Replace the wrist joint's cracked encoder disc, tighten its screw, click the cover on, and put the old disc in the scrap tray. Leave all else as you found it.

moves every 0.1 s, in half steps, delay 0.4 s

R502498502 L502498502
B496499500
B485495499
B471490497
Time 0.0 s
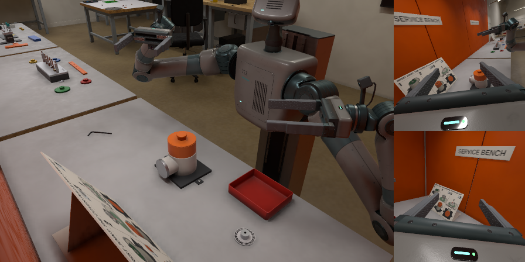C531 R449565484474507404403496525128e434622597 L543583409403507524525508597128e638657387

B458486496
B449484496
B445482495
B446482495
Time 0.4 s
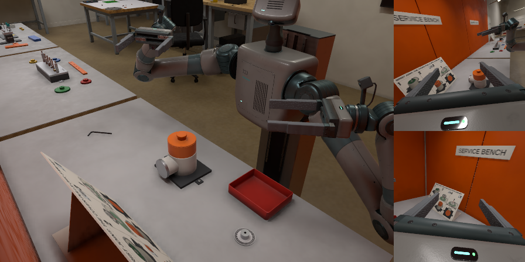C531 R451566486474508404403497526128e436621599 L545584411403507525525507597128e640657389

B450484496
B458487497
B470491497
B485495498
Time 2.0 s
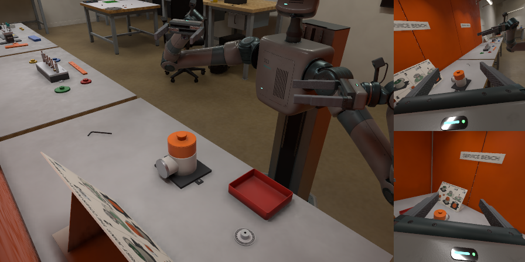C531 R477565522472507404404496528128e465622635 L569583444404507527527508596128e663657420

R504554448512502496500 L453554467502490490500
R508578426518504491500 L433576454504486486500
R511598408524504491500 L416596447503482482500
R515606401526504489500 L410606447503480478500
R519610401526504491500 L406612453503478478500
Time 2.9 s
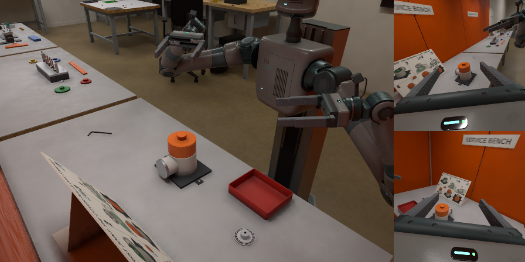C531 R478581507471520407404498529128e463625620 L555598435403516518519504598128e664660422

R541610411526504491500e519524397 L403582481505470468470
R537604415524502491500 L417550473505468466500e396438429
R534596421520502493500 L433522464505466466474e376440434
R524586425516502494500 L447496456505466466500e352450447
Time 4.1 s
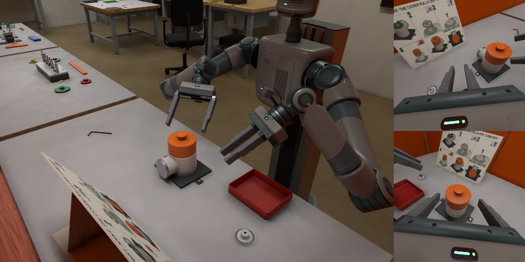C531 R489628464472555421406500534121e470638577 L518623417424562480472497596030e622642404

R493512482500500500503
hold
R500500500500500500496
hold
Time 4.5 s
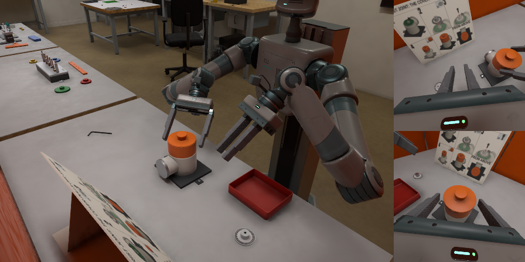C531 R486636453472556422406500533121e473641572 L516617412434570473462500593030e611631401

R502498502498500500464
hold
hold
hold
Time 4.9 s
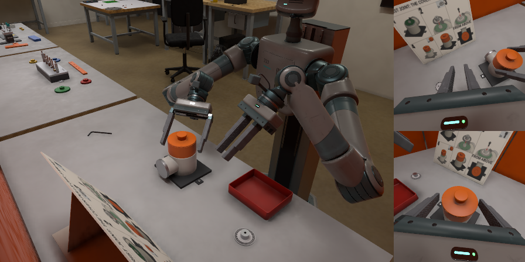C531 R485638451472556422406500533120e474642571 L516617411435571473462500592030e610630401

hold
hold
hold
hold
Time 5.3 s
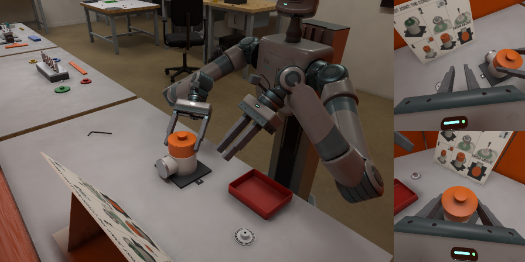C531 R485638451472556422406500534097e474642571 L516617411434570473462500592030e610630401

R502496504 L500496504
L502494506
R502494506500500500500
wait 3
R502488504
R502476504
R502450504
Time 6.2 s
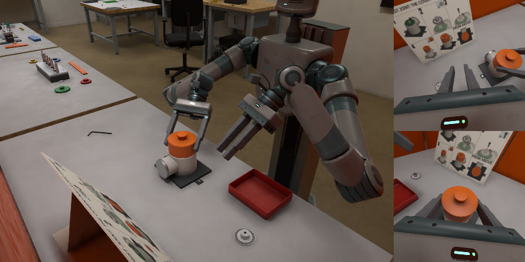C531 R485638451472555422406500534097e474642571 L516616412434570473462500592030e610630401

R498428508
R475426529
R450440554
R424464578
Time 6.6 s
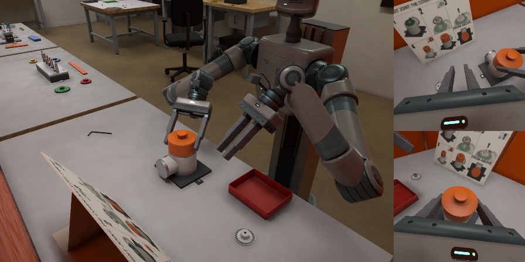C531 R485636451472556422406500534097e474642571 L516616412434570473462500592030e610630401

R411484595
R403508601500506500500
R401526601500512500500 L500498504500500498500
R407550595500520500500 L494498512502500494500e488482496
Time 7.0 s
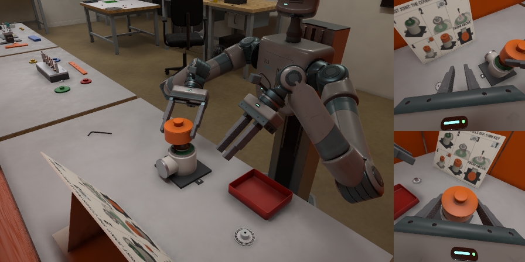C531 R481626456472556422406500534097e471635572 L516616412434570473462500592030e610630401

R411570591500526502500 L485500524504500488500e476462493
R417588585500532502500 L467502545507502480500e444438496
R422600578500536500500 L454504565511504470500e420420498
R434608566500534500500 L445506582515504462500e394408507
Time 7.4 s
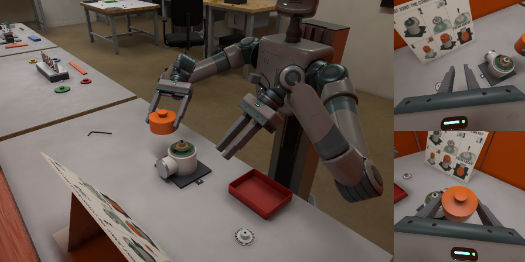C531 R466628471470556423407500537097e466636589 L516616412435571473462500592030e610630401

R450608552500530500500 L441506590517504457500e384400518
R469592535 L439504594517504455500e381396528
R487572518 L439502594517504455500e381396538
R496548510e514522514 L441500594517504455500e385400546
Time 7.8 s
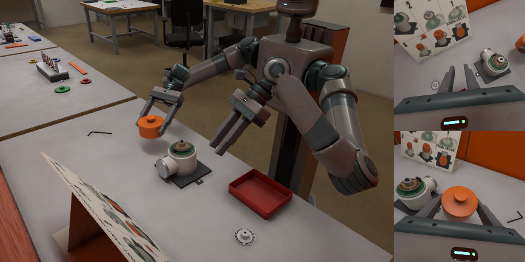C531 R453642484457556429415500552097e468644604 L511617419443579477463500593030e603622400

R500532504500502500500 L441500594517504455500e390404553
R500516502 L441502594519502455500e392404563
R502508502500500500531 L441508592517502457500e398412569
L449528582515502464500e414430565
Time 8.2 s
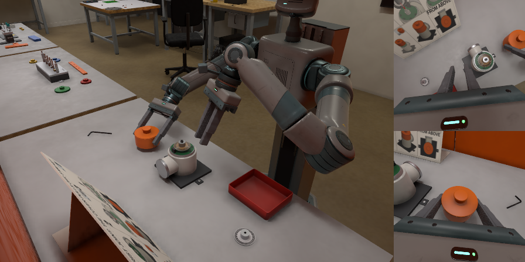C531 R448656489450556434420500561097e473653610 L501618433465592486465501594030e585606404

L458548565511502470500e438452552
L475558543507502482500e465468531
R504496500 L487554522506508490500e490478512
R506486504 L496536508502542498500e504462504
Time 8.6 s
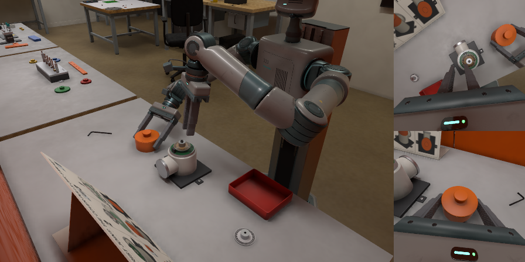C531 R447660489449556434421500561118e474655611 L491620448489599495467501594030e568590413

R512472512 L500518502502582500500e510466500
R519448523 L502504500502614502500
R527424533500496500500 L502500502502630500500
R529404531500486500500 L502500502500636500500
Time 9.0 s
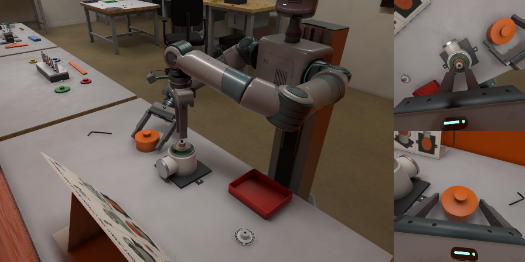C531 R447660489449556434421500561128e474655611 L487629455501600499470501595030e560583420

R527394523500476500500 L502500502500638500500e498498502
R518396509500466500500 L502498500500638500500e502488502
R514404500500460500500 L502496500500638500500
R508418492500458500500 L502498500500638500500
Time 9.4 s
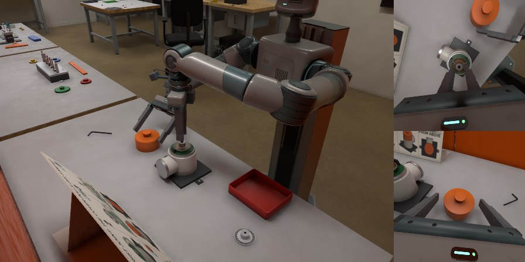C531 R450651493450555433420500560128e473652612 L486630455500600500528500596030e562579419

R506428490500460500500 L502498500500638500500
R504442490500468500500 L502500500500638500500
R504456494498476500500 L504498502500636500500
R504472496 L502498502500636500500e500494502
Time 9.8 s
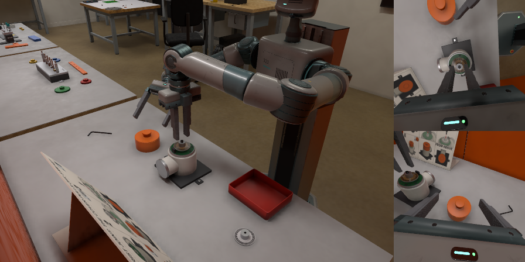C531 R453636495463556426411500545128e468642616 L486630455500600500587500550030e562578419

L502498500500638500500e500482504
L502498500500638500500
L504498500500638500500
L504498500500638500500
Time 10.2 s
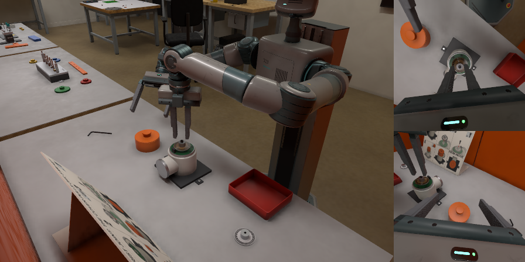C531 R453627493476556420404500529128e465634619 L486630455500600500597500477030e561580419

L502498500500638500500
L502498500500638500500
L502498502500630500500
L502498500500596500500
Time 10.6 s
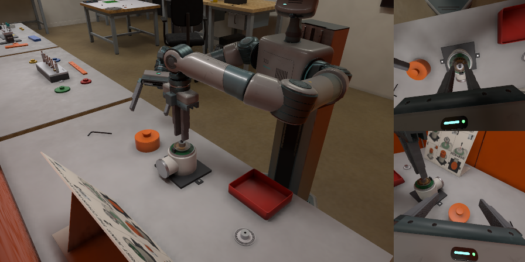C531 R453626493477555420404500527128e465634619 L486630455500600500562500422030e562579419

hold
hold
hold
hold
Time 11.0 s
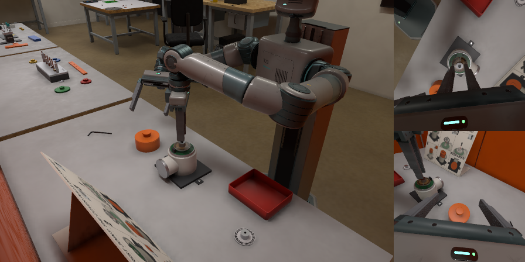C531 R453626493477555420404500527128e465634619 L486630455500600500484500401030e561581419

hold
hold
hold
hold
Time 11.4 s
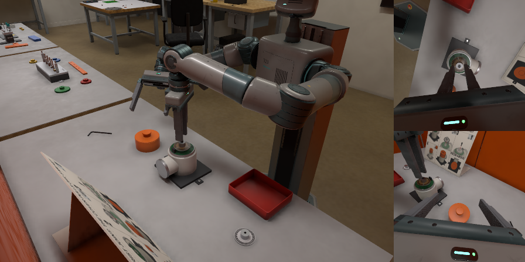C531 R453626493477555420404500527128e465634619 L486630455500600500469500405030e561582419

R504500498 L504500500
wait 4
L504506500500500500493
L504514500500500500486
L504520500
L502522500
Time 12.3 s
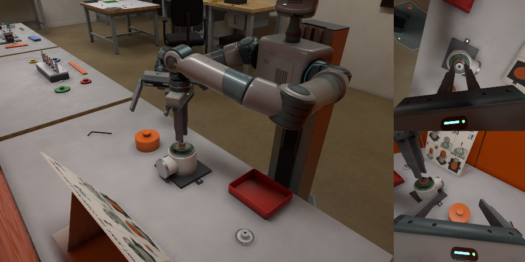C531 R453627493477555420404500527128e465634619 L487630455500600500469500405030e561582419

hold
L502508500
hold
hold
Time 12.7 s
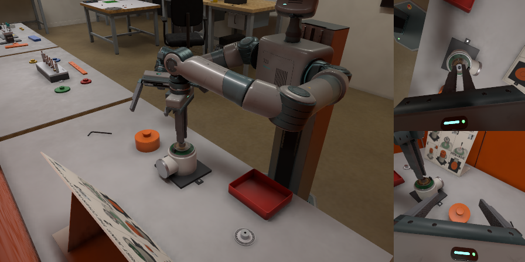C531 R453627493477555420404500527128e465634619 L487632455500600500469500405016e561583419

hold
L502498500500456500484e500492502
L502498500500408500500
L502496500500372500500
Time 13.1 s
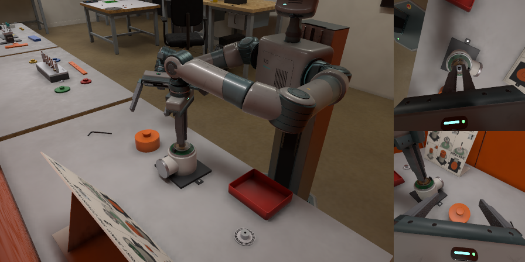C531 R453627493477555420404500527128e465634619 L487634455500600500469500405016e562584418

L502496500500356500500
L502496500500352500500
L502496500498350500500
L502496500498350500500e500482504
L502496500498350500500
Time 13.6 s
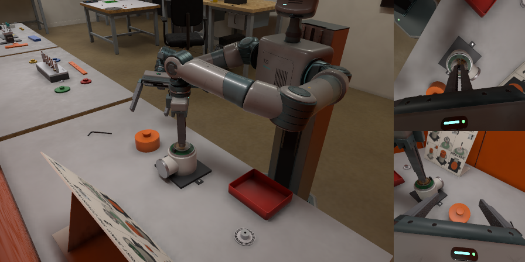C531 R453627493477555420404500527128e465634619 L487634455500600500506500400008e562583418

L502496500500350500500
L502496498500350500500
L502496498500350500500
L502496498500350500500
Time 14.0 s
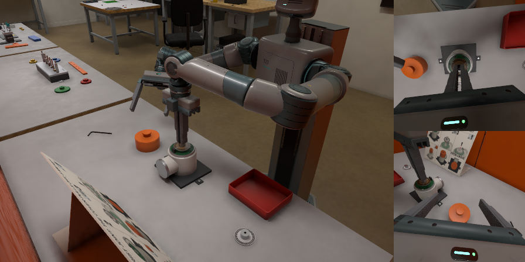C531 R453627493477555420404500527128e465634619 L487634455500600500577500436008e562581418

L502496498498350500500
L502496498498348500500e498480506
L502496500498348500500
L504496500498350500500
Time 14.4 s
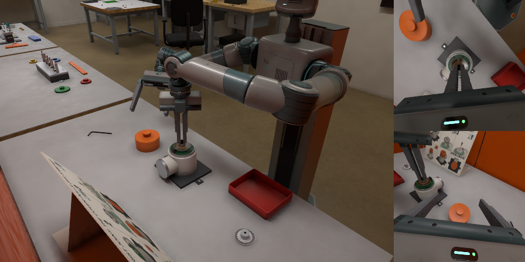C531 R453627493477555420404500527128e465634619 L487634455500600500599500513008e563579419

L504496500498350500500
L504496500498350500500
L504496500500350500500e502478506
L504496500500350500500
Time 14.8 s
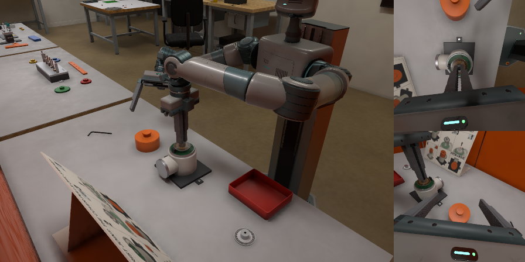C531 R453627493477555420404500527128e465634619 L487634455501600500558500582008e563576419

L504496500500350500500
L504496500500350500500
L504496500500350500500
L504496500500348500500
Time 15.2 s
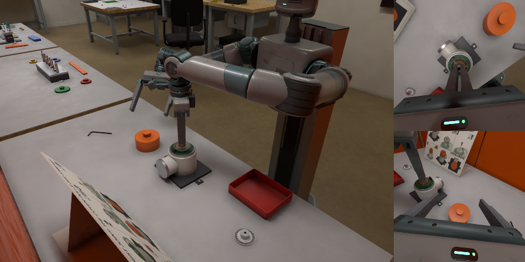C531 R453627493477555420404500527128e465634619 L487634455500600500479500598008e564573419

L502496500500348500500
L502496500500350498500e496470514
L502496500500350498500
L502496500500358498500
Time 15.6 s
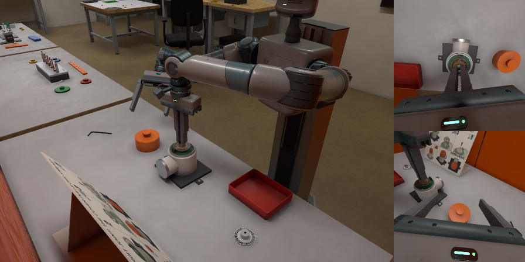C531 R453627493477555420404500527128e465634619 L487634455500600500414500551008e565569420

L502496500498396500500
L502496500498446500514
L502496500498520500508
L502498500500582500500
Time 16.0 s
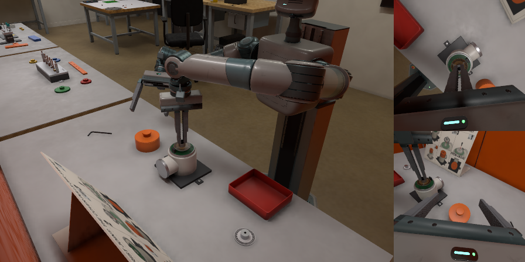C531 R453627492477555420404500527128e465634619 L487634455500600500404500471008e565565421

L502498500500622500500
L504498500500640500500
L504500502500648500500
L504500500500650500500
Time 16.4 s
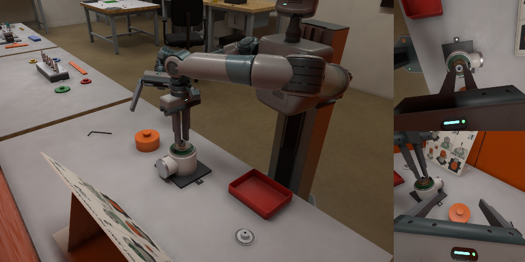C531 R453627493477555420404500527128e465634619 L487634455500600500423500436018e566562422

L502500502500650500500
L502498500500650500500
L502498500500650500500e492522498
L502498500500650500500
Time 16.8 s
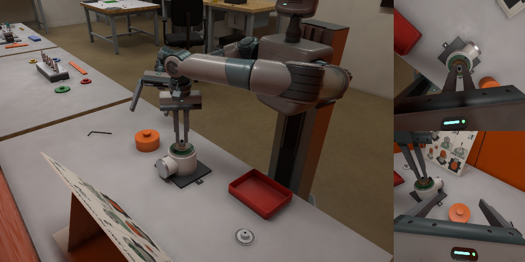C531 R453627492477555420404500527128e465634619 L487634455500600500400500502016e565567421

L502498500500650500500
L502500502500650500500
L502500500500652500500
L502498500500652500500
